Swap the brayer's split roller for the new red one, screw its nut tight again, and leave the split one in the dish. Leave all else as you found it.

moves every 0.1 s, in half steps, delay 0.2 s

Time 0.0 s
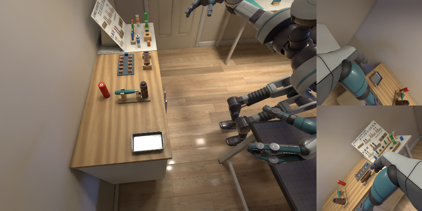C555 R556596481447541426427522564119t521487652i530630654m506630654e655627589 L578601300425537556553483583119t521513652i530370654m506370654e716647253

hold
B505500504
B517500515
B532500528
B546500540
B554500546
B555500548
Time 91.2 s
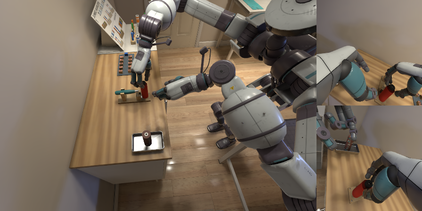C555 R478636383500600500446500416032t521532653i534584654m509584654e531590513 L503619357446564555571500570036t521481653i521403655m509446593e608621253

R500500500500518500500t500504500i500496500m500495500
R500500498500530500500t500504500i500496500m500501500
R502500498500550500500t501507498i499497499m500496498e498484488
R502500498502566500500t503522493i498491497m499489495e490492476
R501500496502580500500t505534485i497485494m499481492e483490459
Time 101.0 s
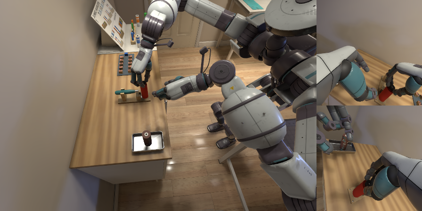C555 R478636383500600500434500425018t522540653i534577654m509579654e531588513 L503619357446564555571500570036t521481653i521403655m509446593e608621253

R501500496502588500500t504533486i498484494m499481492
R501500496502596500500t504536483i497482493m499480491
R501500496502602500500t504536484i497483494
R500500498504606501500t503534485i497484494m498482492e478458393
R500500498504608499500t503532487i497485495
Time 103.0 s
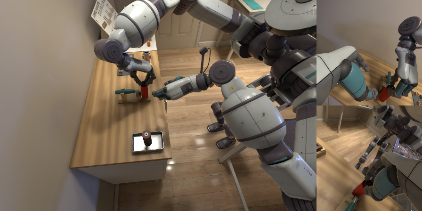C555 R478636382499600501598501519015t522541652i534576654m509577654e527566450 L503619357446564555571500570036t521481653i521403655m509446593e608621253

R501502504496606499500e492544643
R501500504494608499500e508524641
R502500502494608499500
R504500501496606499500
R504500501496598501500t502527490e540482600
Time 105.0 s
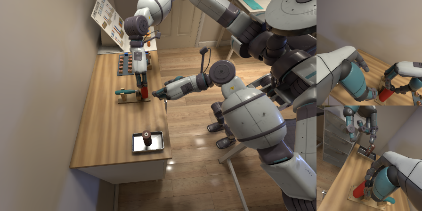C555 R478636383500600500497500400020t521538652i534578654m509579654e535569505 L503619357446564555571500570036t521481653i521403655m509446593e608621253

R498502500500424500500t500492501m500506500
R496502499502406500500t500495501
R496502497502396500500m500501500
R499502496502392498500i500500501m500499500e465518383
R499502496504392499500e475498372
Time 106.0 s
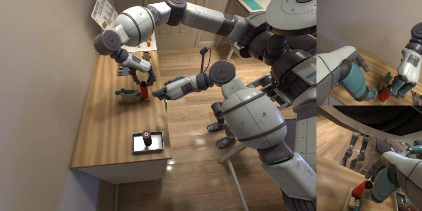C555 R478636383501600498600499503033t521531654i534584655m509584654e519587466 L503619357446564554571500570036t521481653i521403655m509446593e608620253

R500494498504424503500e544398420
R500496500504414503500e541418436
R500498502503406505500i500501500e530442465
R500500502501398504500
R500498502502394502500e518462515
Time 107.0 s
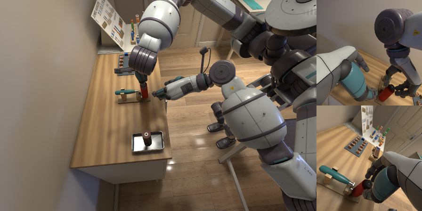C555 R478636382501600500481500598033t521531654i534585655m509584654e531557452 L503619357446564555571500570036t521481653i521403655m509446593e608621253

R502502502498392502500e485550627
R502502502498392502500e481580639
R500498502496392501500e487590638
R499500504496392501500
R501498504496394501500
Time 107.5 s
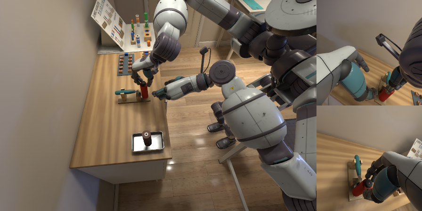C555 R479636382501600501407500536033t521531654i534585655m509584654e529565480 L503619357446564555571500570036t521481653i521403655m509446593e608621253

R502498502496402501500
R500500502496408501500
R500502502496414499500e512544559
R498500502496420499500
R498498500494434499500
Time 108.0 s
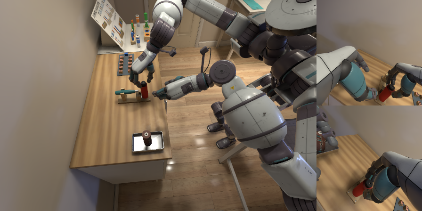C555 R479636383499600502415501448033t521531654i534585655m509584654e531581507 L503619357446564555571500570036t521481653i521403655m509446593e608621253

R498500502496452499500
R498500500498472500500
hold
R500500500498498498500
hold
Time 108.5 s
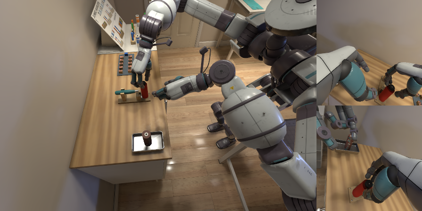C555 R478636383499600500446500416033t521531654i534585655m509584654e531590512 L503619357446564555571500570036t521481653i521403655m509446593e608621253

hold
hold
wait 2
R500502500
hold
hold
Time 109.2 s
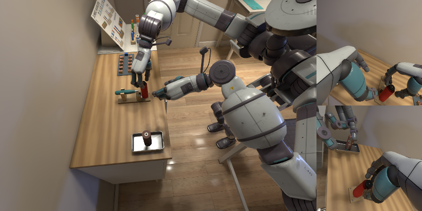C555 R478636383500600500447500415033t521531654i534585655m509584654e531590513 L503619357446564555571500570036t521481653i521403655m509446593e608621253

hold
R502498498t501504500i500496500m500498500
R502498498500502500500t501506500i500494500m500495500
R500500500500506500500t500506500i500494500e502488498
R500500500500508500500t500505500i500494500m500499500
R500500500500518500500t500501500i500498500m500499500
R500500500500530500500t501511497i499495498m500494498
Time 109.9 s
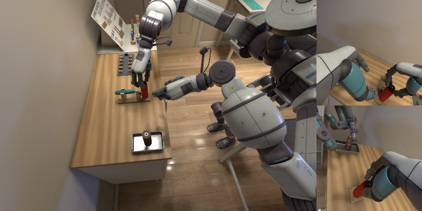C555 R478636383500600500445500417024t522536654i534579655m509581655e531589513 L503619357446564555571500570036t521481653i521403655m509446593e608620253

R500500498500550500500t502523492i498490496m499488495e496492487
R502500498502566500500t504533486i498485494m499483492e490494476
R502502498502580500500t505534485i498485494m499481491e478508460
R500502498502592500500t505536484i497483493m499478490e470508438
R498502500502600498500m498475489
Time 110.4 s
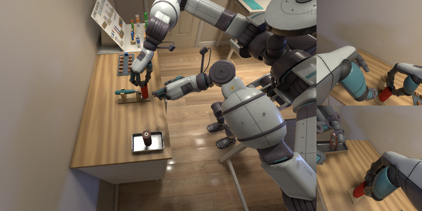C555 R479636383501600499419500442017t521541652i533575654m509582655e531587510 L503619357446564555571500570036t521481653i521403655m509446593e608621253

R497504504504606499500t498529486i499492497m498473488
R499502508504608499500t498524488m498477490
R505502509505610497500t497520490i499491497m499479491e485450384
R509502508505610495500t496515493i498493497m499482493e496438382
R511502506507610497500t495509496i499495498m499485494e497460388
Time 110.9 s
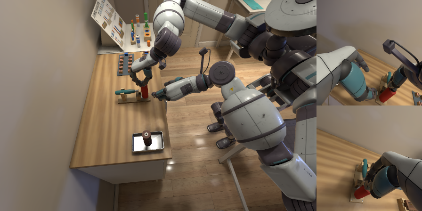C555 R477636381499600497404500530000t529555648i533568652m509581655e523584489 L502619357446564555571500570036t521481653i521403655m509446593e608621253

R506500503504608499500t497506498i499496499m499495499e502464393
R498502500505608497500t497499501i500496500m500503503e518440393
R496502497503608496500t496484505i501505502m501510506e527432397
R498502498503608496500t497483505m501511505e526450407
R500502498500608498500t498482505m501510505e517472424
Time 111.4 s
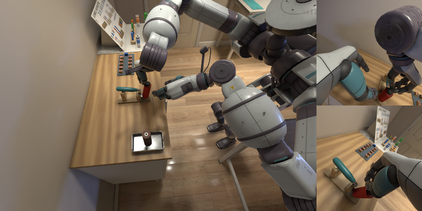C555 R478636383499600499475501597000t524556648i533570653m508568651e524570462 L503619358446564555571500570036t521481653i521403655m509446593e608621253

R498506498500610498500t499493502m500507504e507494446
R498508498500608498500t500499500
R499508496498608498500t500502499e488524502
R499510494496608497500m499495499e488518524
R499510492496610497500t500501500m498489498e490510545
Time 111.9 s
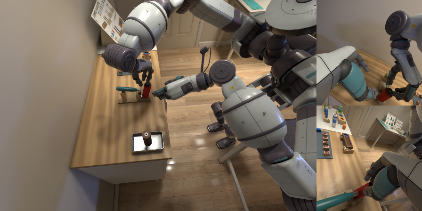C555 R478635383499600501568500573021t521538654i534575654m510584657e528564446 L503618358446564555571500570036t521481653i521403655m509446593e608620253

R498508489496610499500m497482496e492508572
R495508493496608499500m497480495e486526605
R492508499496606501500m497476493e485544633
R488506500496608501500m498475492e496546643
R486506500496612501500i498496499m499474491
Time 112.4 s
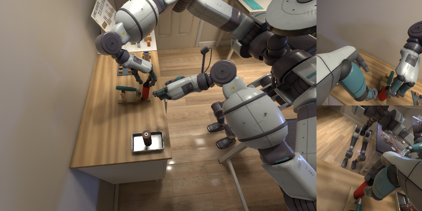C555 R480636383500600502599500483023t521540653i534577655m510590659e525567461 L503618357446564555571500570036t521481653i521403655m509446593e608621253

R492506499494612499500m500482492
R502502500496606501500t501507499e544470609
R505500505496594501500t501509498e538488598
R505500505496580501500t503510498e534490577
R501500504496560501500t502510498i501499500m499491495e525492553
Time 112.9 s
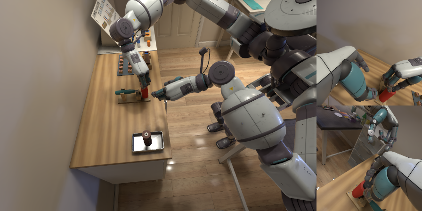C555 R478636382501600502539502408020t519534654i533575654m509574655e530568492 L502619357446564555571500570036t521481653i521403655m509446593e608621252

R502500500496538501500t502509499m499497498
R500500498496518501500m501510504
Rt503507499i499496499m501512506
Ri498494498m501510504
Rt504506498
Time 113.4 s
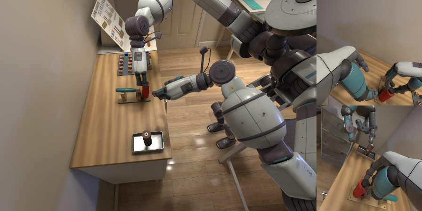C555 R479636383501600500492500400011t520541654i535579656m508565650e536565503 L503619357446564555571500570036t521481653i521403655m509446593e608621253

Ri498493498
Ri499492498
hold
Rt504505499i499492498m500502501
Rt504501499i498496498m500505501e497508504
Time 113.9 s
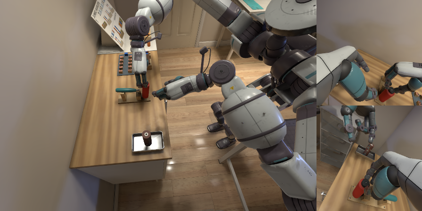C555 R478636383500600499492499400016t520541653i534579655m509575654e536565504 L503619357446564555571500570036t521481653i521403655m509446593e608621253

R500498500t504496499i498500498m500509501e495514505
R500496500t504492499i498506498m500510500e495514505
Rt503487499i499511499m500511500e495514505
R502496498t501484500i500515500m500511500e495516505
Rt498489501i501511501e495516505
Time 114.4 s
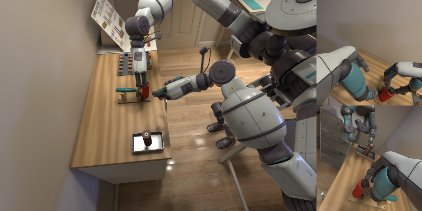C555 R478636383500600499492499400025t524536653i533579654m509583655e536567505 L503619357446564555571500570036t521481653i521403655m509446593e608621253

R500498500t497495501e493516503
Re493516503
hold
hold
hold
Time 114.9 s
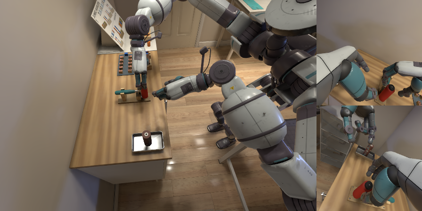C555 R479635383500600499492499400052t522521653i533594654m509594655e534572506 L503619357446564555571500570036t521481653i521403655m509446593e608620253

R502502500502498500500t499505500i500498501m500496500
R502504500t499507500i500495501m500494500
R500504500500496500500i500491500
R500502500498492500500t500505500i500494500m500494500
R498500500500482500500t500504500i500495500
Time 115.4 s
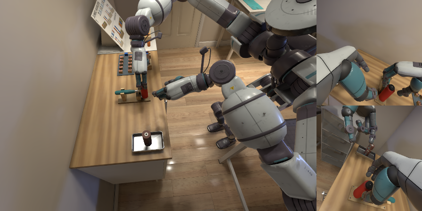C555 R479636383500600500493500400044t521526653i533591655m509590655e534572506 L503619357446564555571500570036t521481653i521403655m509446593e608621253

R498500500500468500500t501504499i500497499m500497499
R498502500500446500500t501517496i499490498m500492497
R498502500500422500500t500501500i500499500m500499500
R496502497502404500500t500506499i500497499m500496499
R496502497502396500500t499492502i501504501m500504501
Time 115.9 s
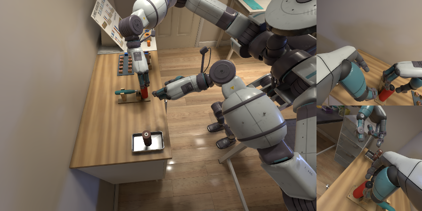C555 R479636383500600500526500403022t522538651i533580654m509581653e530578503 L503618357446564554571500570036t521481653i521403655m509446593e608620253

R499502496502392498500e464522380
R499502496504390499500t500495501m500503501
R499500496504390501500
R499500496504394501500i500501500e489498385
R501500496506410501500e504464403
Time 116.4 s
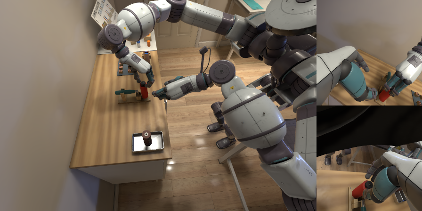C555 R478636383500600498595499468032t521532653i534583655m509585654e520588477 L503619357446564554571500570036t521481653i521403655m509446593e608620253

R503498496506426503500e522418419
R502498498506436503500e537398427
R502496500504432503500e541402428
R500498500504418503500e539422438
R498498500504406503500e531442459
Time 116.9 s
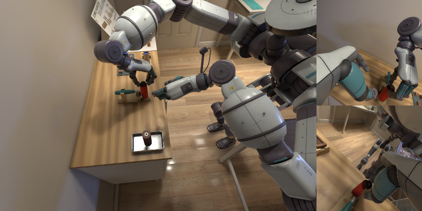C555 R478636382501600499591500542032t522532653i534584655m509584654e522575454 L503618357446564555571500570036t521481653i521403655m509446593e608620253

R500498500502398502500
R502498500502392502500e520460514
R502498502501390504500
R502498500501390504500e520458550
R502498500499392504500
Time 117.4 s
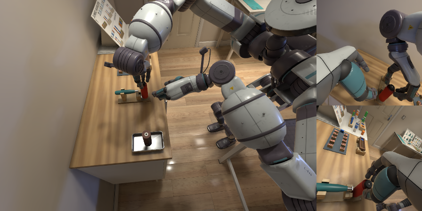C555 R478636382501600500522500598032t522532653i534584655m509584654e529561447 L503619358446564555571500570036t521481653i521403655m509446593e608621253

R502500500500390502500e503492590
R502500502500390502500e491522612
R502502502498390502500e482556631
R502502500496390501500e479584638
R500500502496390501500e487590636
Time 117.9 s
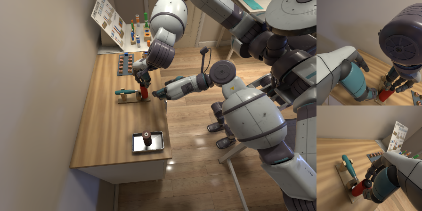C555 R479636382501600501428500570032t522532653i534584655m509584654e531557467 L503619357446564555571500570036t521481653i521403655m509446593e608621253

R499498504496390501500
R502498502496394501500
R502498502496402501500
R500498502494414501500e517544578
R498498502494436501500
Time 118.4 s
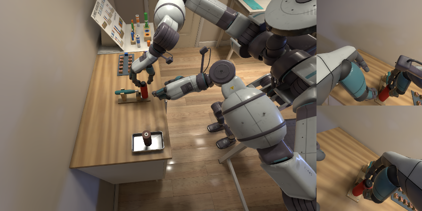C555 R479636382500600502403501477032t522532653i534584655m509584654e529576499 L503618358446564555571500570036t521481653i521403655m509446593e608621253

R498498500496458499500
R500500500496480499500
hold
hold
Ri500499500m500499500
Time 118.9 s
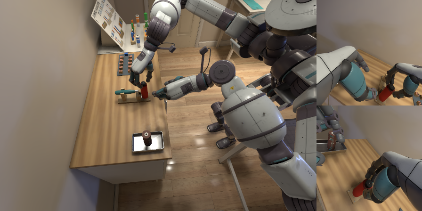C555 R478636383499600500421500439032t522532653i534584655m509584654e531584510 L503619357446564555571500570036t521481653i521403655m509446593e608621253

R500500498500502500500t500504500i500496500m500496500
R500500498500506500500t500505500i500495500m500495500
R500500500500510500500i500495500m500495500
R500500500500518500500t500504500i500495500m500501500
R502500500500530500500t500503500i500496500
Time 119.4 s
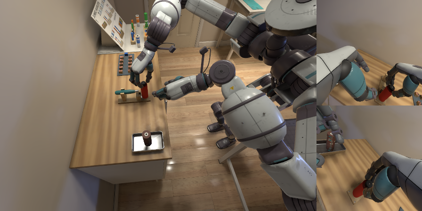C555 R478636383500600500419499441025t522536653i534580655m509581655e531584510 L503619357446564555571500570036t521481653i521403655m509446593e608621253

R502502498500554498500t500504500i500497500e494470464
R501502496502576498500t501515496i499492498m500490497
R501500496502588500500t503531488i497485494m499481493
R501502496502592500500t505539481i497480491m499476489e484456406
R500502498504594501500t505534484i497483493m498477490
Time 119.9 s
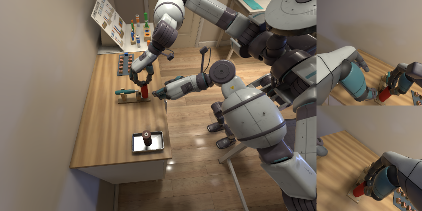C555 R478636382501600499401500485018t521541653i534575655m509582655e530578503 L503619358446564555571500570036t521481653i521403655m509446593e608621253

R500502502504594499500t502532486m498475490
R501502504502594498500t502530487i497486495m498478491
R503502505503594496500t502528489i497487496m499479492e488490405
R506502503503594496500t501525490i498489496m500481493e499474400
R506502503503594496500t500521492i498491497m500483494e509460398
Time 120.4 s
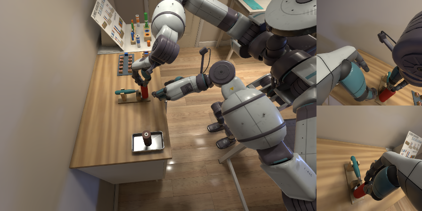C555 R477636381498600498425500566013t524544652i534572653m509582655e526571479 L502619357446564555571500570036t521481653i521403655m509446593e608621253

R506502501503594496500t500517494i498494498m500485495e509472410
R502502500501594496500t501514495i499497498m499486495e502496427
R500504502501592496500t502508498i500501500m499488496e503498434
R498504502501588496500t501503499i501505501m499490496e508490441
R498504500500568498500t502507498i500501501m499488495e507490457
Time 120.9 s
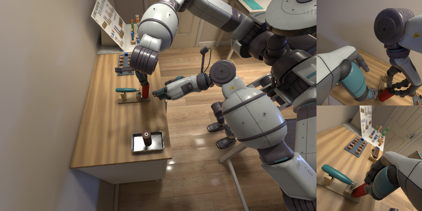C555 R478636382499600500501500600009t522546651i532567652m510582656e527565456 L503619357446564555571500570036t521481653i521403655m509446593e608620253

R498504500500546498500t502510497i499499500m499488495
R500504500500524498500t503513496i499496499m499487495e502500486
hold
Ri500498499m498485494
R500504498500500500500t503512497m498486495
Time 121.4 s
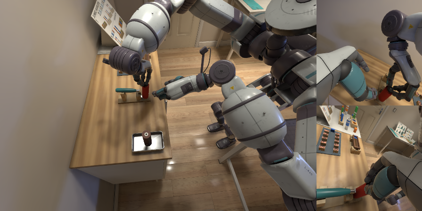C555 R478636382500600500545500589010t521545651i532568652m510582656e528563447 L503619358446564555571500570036t521481653i521403655m509446593e608621253

Rt503510497
Rt502507498m499489496
R500502500t500502499m500496498
Rt499499500m501500500
R500500498i500501500m500501500
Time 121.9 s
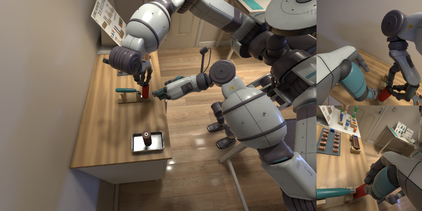C555 R478636382500600500546500589008t523546652i532566652m509582656e528563446 L503619358446564555571500570036t521481653i521403655m509446593e608621253

R500496498t500499500i500502500m500502500
Rt500499500
R500496500t500496500i500504501m500503500
Rt499490500i501511501m500505499
R500498500t499484501i501517502m500507499
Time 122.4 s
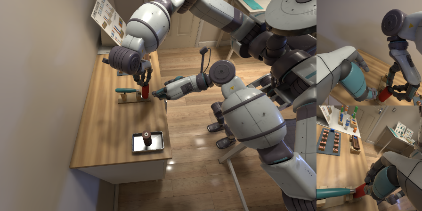C555 R478635382500600500546500589012t522543652i532568652m509584656e528562446 L503619357446564555571500570036t521481653i521403655m509446593e608621253

R500498500t499480501i501518502m500508499
Rt500482501i501516502m500508500
Rt500492501m500504500
Rt500499500
Rt500503500m500499499
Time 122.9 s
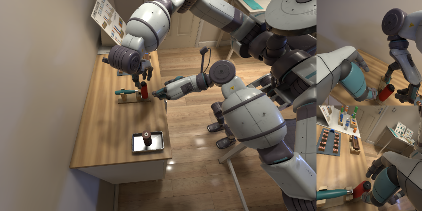C555 R478635382500600500545500589053t521520653i534591655m510595655e529562446 L503619357446564555571500570036t521481653i521403655m509446593e608621253

hold
Rt500503500i500498500m500497500
R500504498t500506500i500495500m500494500
R500508498500498500500t500505500i500495500m500495500
R500506498500494500500t500504500i500494500m500495500
R500502498500490500500t500503500i500495500m500495500
R502500500500482500500t500503500e506488501
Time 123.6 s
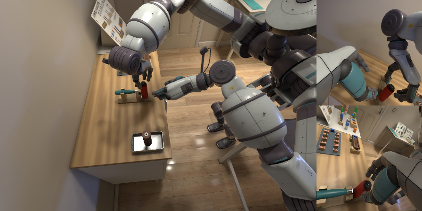C555 R478636382500600500545500589044t522526653i534590655m509590654e528563446 L503619357446564555571500570036t521481653i521403655m509446593e608621253

R502500500500470500500t500504500
R502498500500446500500i500498500m499498500
R502500500500424500500t500512497i499493498m499493498
R502500502500408502500t499501500i499500500m499500500e514468549
R504500503500400502500i500502500m500502500
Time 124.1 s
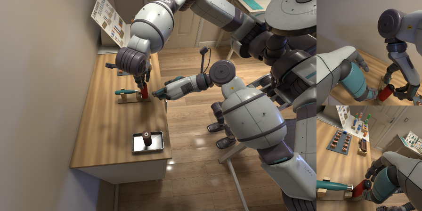C555 R478636382500600500520500598034t522530653i534584655m509584654e530560448 L503619357446564555571500570036t521481653i521403655m509446593e608621253

R504500503500398502500e506490586
R504500503498398502500e494518607
R502500502498398500500e486546621
R499500504498400500500e481572625
R499502504496404501500e481594625
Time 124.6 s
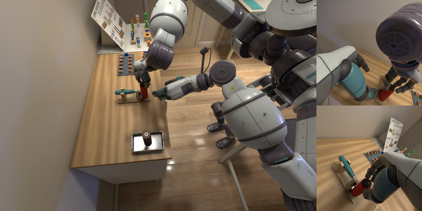C555 R479636382500600501435499576032t521532653i534584654m509584654e531557467 L503618357446564555571500570036t521481653i521403655m509446593e608621253

R499502504496412501500
R499500504496432501500
R502496502496454501500
R502500500498478500500
hold
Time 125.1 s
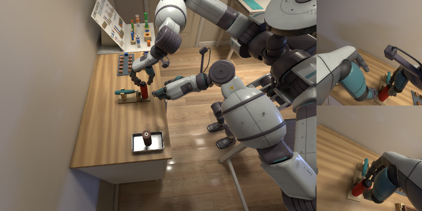C555 R479636383500600501400500504032t521532653i534584654m509585654e529573495 L503619358446564555571500570036t521481653i521403655m509446593e608621253

R498502500
R498500502498500500500
hold
R500500500t500502500i500499500m500499501
Rt500506500i500496500m500496500
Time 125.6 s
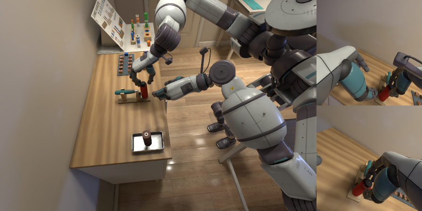C555 R479636383500600500400500494032t521532653i534584654m509584654e529575498 L503619357446564555571500570036t521481653i521403655m509446593e608621253

Rt500509500i500492500m500492500
R500500500500502500500t500505500i500490500m500495500
Rt500504500i500501500m500501500
R500502500500502500500t501508498i499497499m500496498
Rt503525491i498489496m500488495
